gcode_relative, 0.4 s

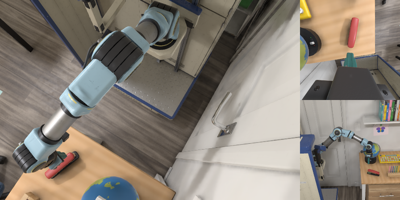R 104 -742 901, 0 1 -100, -96 26 0, 0. Camera 382 -576 1818, -12 19 -97, 86 51 0

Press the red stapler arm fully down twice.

G91 G1 X-4.7 Y-8.2 Z-24.4 A0.0 B0.1 C-2.8 S0.0
